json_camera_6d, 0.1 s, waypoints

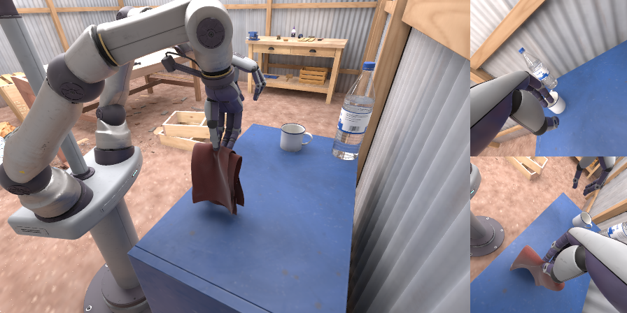R -41 -27 549, -10 97 23, 34 -18 92, 0, tips 18 49 134, 23 63 138, 5 60 137, -12 56 134. L 45 -202 788, 18 85 50, -96 3 29, 31, tips 17 -28 137, 25 -75 138, 6 -75 138, -14 -75 134. Camera 463, -2 -84 -54
{"right": {"position": [-0.041, -0.027, 0.549], "rotation": [-0.934, -0.172, 0.313, 0.342, -0.180, 0.922], "gripper": 0.000, "thumb": [0.018, 0.049, 0.134], "index": [0.023, 0.063, 0.138], "middle": [0.005, 0.060, 0.137], "ring": [-0.012, 0.056, 0.134]}, "left": {"position": [0.045, -0.202, 0.788], "rotation": [-0.231, 0.531, -0.815, -0.955, 0.034, 0.293], "gripper": 0.031, "thumb": [0.017, -0.028, 0.137], "index": [0.025, -0.075, 0.138], "middle": [0.006, -0.075, 0.138], "ring": [-0.014, -0.075, 0.134]}}

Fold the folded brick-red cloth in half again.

{"right": {"position": [-0.034, -0.028, 0.563], "rotation": [-0.938, -0.162, 0.308, 0.336, -0.198, 0.921], "gripper": 0.000, "thumb": [0.020, 0.072, 0.123], "index": [0.021, 0.042, 0.129], "middle": [0.005, 0.052, 0.133], "ring": [-0.012, 0.056, 0.134]}, "left": {"position": [0.046, -0.202, 0.788], "rotation": [-0.231, 0.531, -0.815, -0.955, 0.034, 0.293], "gripper": 0.030, "thumb": [0.017, -0.028, 0.136], "index": [0.025, -0.076, 0.138], "middle": [0.005, -0.075, 0.137], "ring": [-0.014, -0.075, 0.134]}}
